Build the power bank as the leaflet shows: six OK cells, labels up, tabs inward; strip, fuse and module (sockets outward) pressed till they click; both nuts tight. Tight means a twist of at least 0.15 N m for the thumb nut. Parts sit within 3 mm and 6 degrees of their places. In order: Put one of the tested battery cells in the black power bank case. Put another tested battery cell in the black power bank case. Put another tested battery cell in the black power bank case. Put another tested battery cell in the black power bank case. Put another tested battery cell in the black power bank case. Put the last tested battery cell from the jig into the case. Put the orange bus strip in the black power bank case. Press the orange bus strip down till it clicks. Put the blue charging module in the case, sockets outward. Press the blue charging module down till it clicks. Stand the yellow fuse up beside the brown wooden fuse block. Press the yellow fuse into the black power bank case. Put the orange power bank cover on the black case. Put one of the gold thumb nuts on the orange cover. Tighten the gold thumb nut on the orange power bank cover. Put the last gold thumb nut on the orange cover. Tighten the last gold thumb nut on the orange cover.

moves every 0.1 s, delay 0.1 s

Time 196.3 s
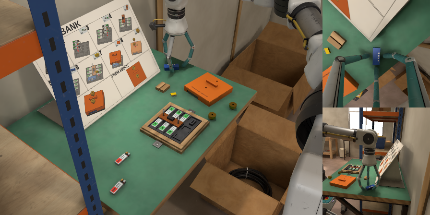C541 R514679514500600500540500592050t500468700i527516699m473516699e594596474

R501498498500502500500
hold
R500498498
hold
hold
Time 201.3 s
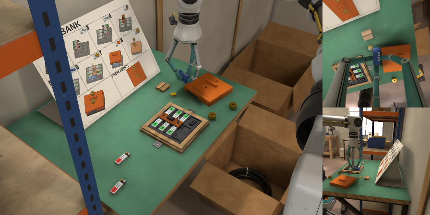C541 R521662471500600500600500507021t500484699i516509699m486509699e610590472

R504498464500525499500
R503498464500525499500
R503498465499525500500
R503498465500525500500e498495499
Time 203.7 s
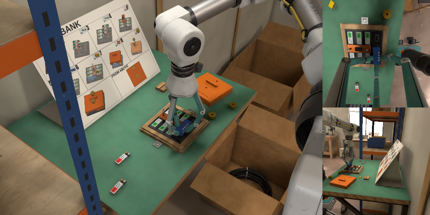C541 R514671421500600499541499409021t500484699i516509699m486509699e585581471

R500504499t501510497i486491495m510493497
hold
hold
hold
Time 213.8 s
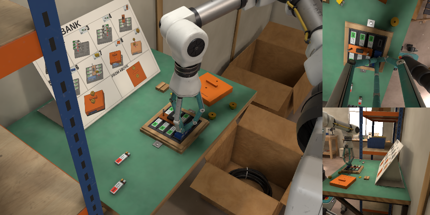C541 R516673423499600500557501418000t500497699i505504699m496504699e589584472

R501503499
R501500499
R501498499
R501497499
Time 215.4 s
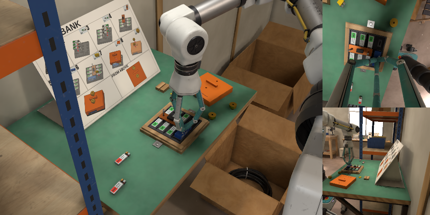C541 R516672424500600500557500418000t500496699i505504699m495504699e589582471

R499500496500505500500t500483501i514508501m485508501
R498499496500506500500
R498498495500508500500t500498500i502501500m498501500
R497498495500509500500
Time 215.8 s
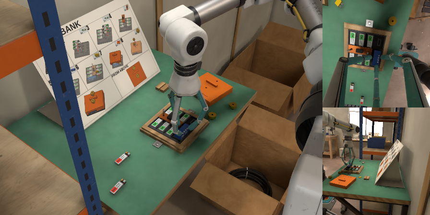C541 R516672423500600500553500415033t500477700i520512699m480512700e588582471

R497498495500509500500
R497499495500509500500
R498499495500507500500
R498499496500506500500
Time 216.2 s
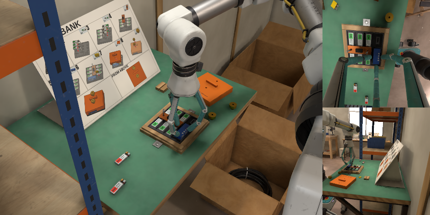C541 R515672422500600500545500410033t500477699i520512699m480512699e586581471

R499499497500504500500
R499499497500503500500
R500499498
hold
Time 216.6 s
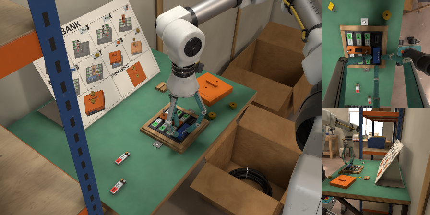C541 R514672421500600500539500408033t500477699i520512699m480512699e585581471

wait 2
R500500499
R500502499
R500503499
R501505498
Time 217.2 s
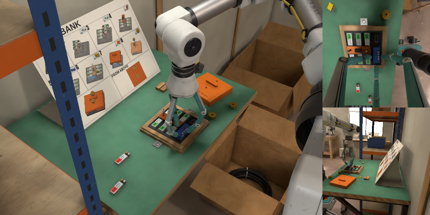C541 R514672421500600500539500408033t500477699i520512699m480512699e585581471

R501505498
R501505498
R500505499
hold
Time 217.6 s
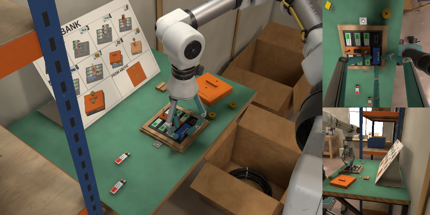C541 R514674421500600500539500408033t500477699i520512699m480512699e585582471

R500502499
hold
hold
Rt500503500i496498500m504497500
hold
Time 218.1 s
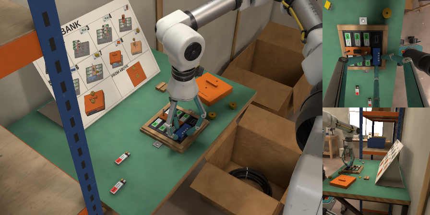C541 R514674421500600500539500408033t500478699i520512699m480512699e585582471

Ri497498500m504497500
Rt500503501i501500500m499500500
Rt500503501i501500500m499501500
Rt500504500
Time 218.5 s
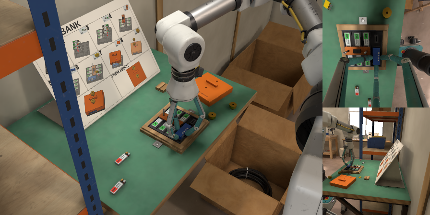C541 R514675421500600500539500408027t500481699i517510699m483510700e585583471

Rt500502499i497498499m504498499
Rt500505498i492495498m510494497
Rt500504498i493496498m507496498
Rt500505498i493496498m507496498
Rt500506498i492495497m508495497
Rt500507498i491494497m509495497
Rm510494497
hold
Ri491493497
Rt500507498
Ri490493497m510494496
R501498498t500508498m511494496
hold
R501497498i490492496
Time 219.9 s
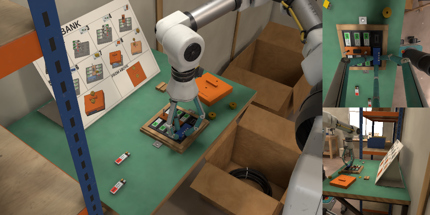C541 R514675421500600500539500408023t500483699i516509699m484509699e585583471

R501496498m511493496
Rt500509497i489492496
R500496499m512494496
hold
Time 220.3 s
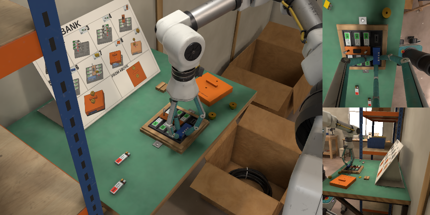C541 R514674421500600500539500408023t500483699i516509699m484508699e585582471

Rt500510497m512494496
Ri488491495
Rm512493495
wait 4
R500499499
R500500499
R500501499
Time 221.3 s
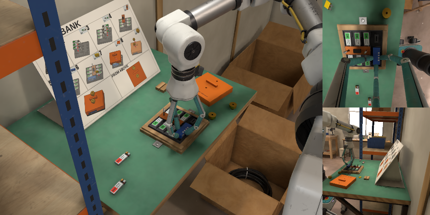C541 R514674421500600500539500408022t500483699i516509699m485508699e585582471

R500501499
R500501498
hold
R500500498
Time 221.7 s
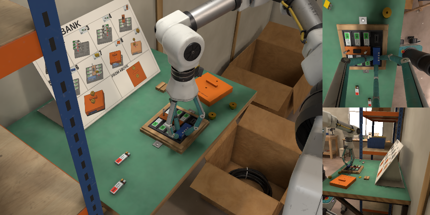C541 R514675421500600500539500408022t500483699i516509699m484508699e585583471

hold
Ri489490495m512493496
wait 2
Rt500505499i494495498m506496498
Rt500501500i499500500m500501500
Rt500499500i501501500m499501500
Rt500499500i501501500m499501500
Rt500498500i502501500m498501500
Rt500497500i502501500m498501500
hold
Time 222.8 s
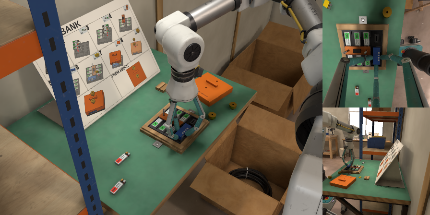C541 R514675421500600500539500408027t500481699i518510699m483509699e584583471

hold
Rt500498500
hold
hold
Rt500498500
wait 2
R500498499
hold
R500497499t500498501
R500496498
R500496498
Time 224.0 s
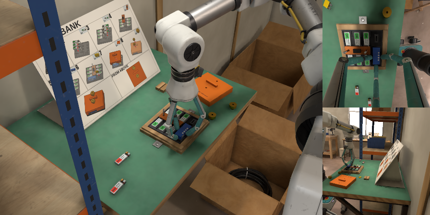C541 R514675421500600500539500408031t500479699i520511699m481510699e584583471

hold
hold
Rm499501500
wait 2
R500496499t500499500
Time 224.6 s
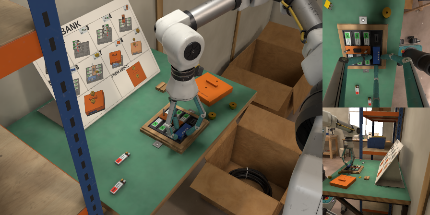C541 R514674421500600500539500408033t500477699i520511699m480511699e584582471

R500494499i501501500
R500488499e505495499
R500483498e506493499
R500478499e507491498
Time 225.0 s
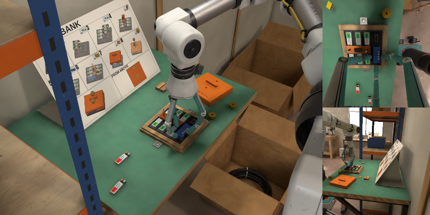C541 R514673421500600500539500408034t500477699i520512699m480511699e585582471

R500475501
R500477511500501500500
R500482522500502500500
R498489537500503500500
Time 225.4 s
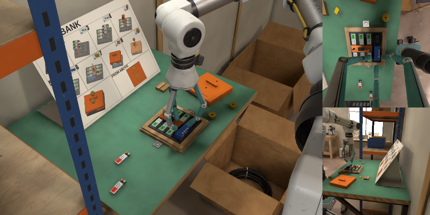C541 R514665423500600500538500408034t500476699i521512699m480511699e587579470

R497494549500503500500
R496497555500504500500
R495499558501504500500
R495500558501504500500e517509502
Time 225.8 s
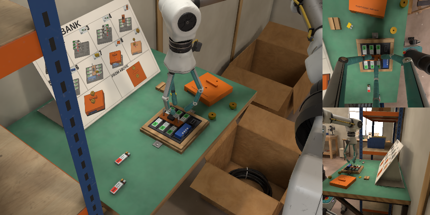C541 R513663435500600499536499407034t500476699i521512699m480511699e594582471

R495501559501504500500e513506501
R496502559501504500500
R496503559501504500500
R497506555501504500500
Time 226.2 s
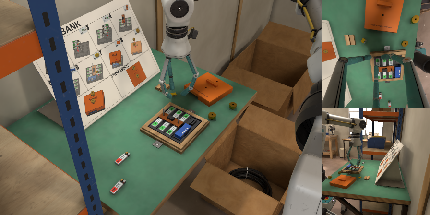C541 R511664457500600499531499405034t500476699i521512699m480511699e598584472

R498509549
R499516537501502500500
R500523526
R500526516
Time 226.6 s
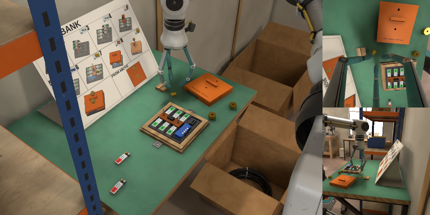C541 R510668472500600499528499404034t500476699i521512699m480511699e599587473

R500525510
R500519506
R501514503
hold
